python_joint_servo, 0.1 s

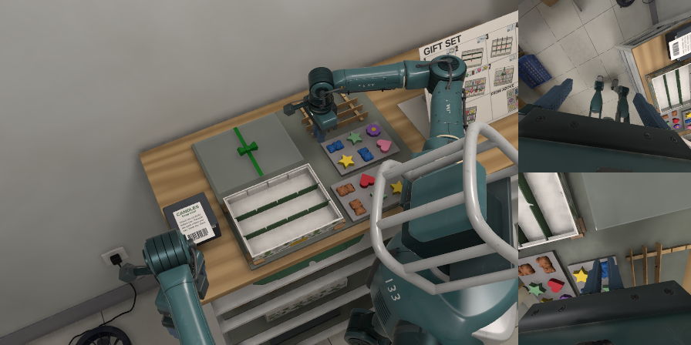R joints 93 91 -96 107 -91 87 -24, 359 -475 955, 0 1 -100, 64 -77 0, 12. L joints 116 32 -89 83 -69 107 -126, 477 158 1189, 0 0 -100, 0 -100 0, 110. Torso joints 406. Base. Camera 186 483 2147, 21 -55 -81, -96 -26 -7
right.servo_j([1.616, 1.585, -1.672, 1.864, -1.582, 1.515, -0.413])
right.gripper.move(0.012)
left.servo_j([2.030, 0.563, -1.556, 1.445, -1.206, 1.868, -2.199])
left.gripper.move(0.110)
torso.move(0.406)
base.move(0.000, 0.000, 0.000)

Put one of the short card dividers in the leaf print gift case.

right.servo_j([1.593, 1.628, -1.656, 1.737, -1.581, 1.508, -0.582])
